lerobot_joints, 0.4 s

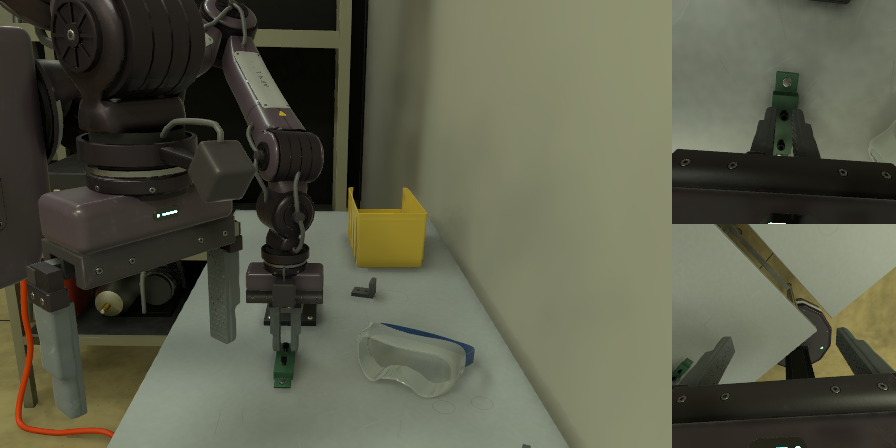R joints 142 -1 -123 94 -51 50 -172, 441 48 254, 0 0 -100, 0 -100 0, 110. L joints 41 117 -73 137 -55 -6 61, 218 415 30, 0 0 -100, 77 64 0, 16. Torso joints 704. Base. Camera 751 -150 460, -59 75 -30, 78 62 2
{"right_j1.pos": 142.2, "right_j2.pos": -1.3, "right_j3.pos": -123.2, "right_j4.pos": 94.3, "right_j5.pos": -50.8, "right_j6.pos": 49.5, "right_j7.pos": -172.3, "right_grip.pos": 100, "left_j1.pos": 40.7, "left_j2.pos": 117.0, "left_j3.pos": -73.5, "left_j4.pos": 136.6, "left_j5.pos": -54.9, "left_j6.pos": -5.7, "left_j7.pos": 60.8, "left_grip.pos": 15, "t1.pos": 704.0, "forward.pos": 0.0, "left.pos": 0.0, "turn_left.pos": 0.0}

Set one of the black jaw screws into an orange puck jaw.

{"right_j1.pos": 142.2, "right_j2.pos": -1.3, "right_j3.pos": -123.2, "right_j4.pos": 94.4, "right_j5.pos": -50.8, "right_j6.pos": 49.5, "right_j7.pos": -172.3, "right_grip.pos": 100, "left_j1.pos": 40.8, "left_j2.pos": 117.4, "left_j3.pos": -73.2, "left_j4.pos": 136.9, "left_j5.pos": -55.1, "left_j6.pos": -5.5, "left_j7.pos": 60.9, "left_grip.pos": 0, "t1.pos": 704.0, "forward.pos": -0.2, "left.pos": 0.0, "turn_left.pos": 0.0}
